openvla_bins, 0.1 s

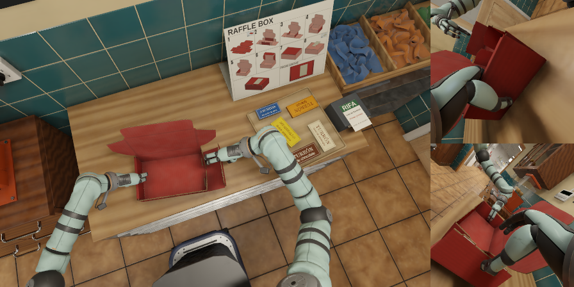R 8 60 881, -36 31 88, -93 -1 -38, 64, tips 14 -4 103, 18 73 105, 3 72 106. L -284 128 990, 8 0 100, -98 20 8, 7, tips 13 -32 104, 18 -52 105, 4 -52 105. Base. Camera 1010, 1 -30 -95

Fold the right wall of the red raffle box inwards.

146 127 133 128 132 127 174 128 129 128 128 128 128 128 128 128 128 128 128 128 128 128 0 129 123 124 128 132 126 128 130 127 128 128 128
